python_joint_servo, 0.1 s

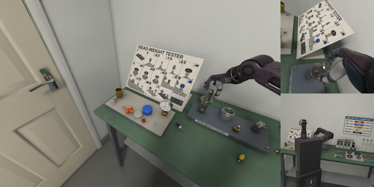R joints 111 76 -106 92 87 -58 14, 522 -398 160, 1 1 -100, 100 6 1, 46, tips 13 10 105, 20 69 106, 5 69 105, -9 34 54, -19 34 49. Torso joints 655. Base. Head -7 40. Camera 135 -14 506, 77 -9 -64, -12 -99 0
arm.servo_j([1.941, 1.333, -1.845, 1.610, 1.510, -1.015, 0.251])
arm.gripper.move(0.046)
arm.move_thumb(0.013, 0.010, 0.105)
arm.move_index(0.020, 0.069, 0.106)
arm.move_middle(0.005, 0.069, 0.105)
arm.move_ring(-0.009, 0.034, 0.054)
arm.move_little(-0.019, 0.034, 0.049)
torso.move(0.655)
base.move(0.000, 0.000, 0.000)
head.move(-0.125, 0.690)

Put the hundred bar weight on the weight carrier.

arm.servo_j([1.955, 1.331, -1.834, 1.606, 1.517, -1.038, 0.246])
arm.move_ring(-0.009, 0.034, 0.055)
arm.move_little(-0.018, 0.034, 0.049)
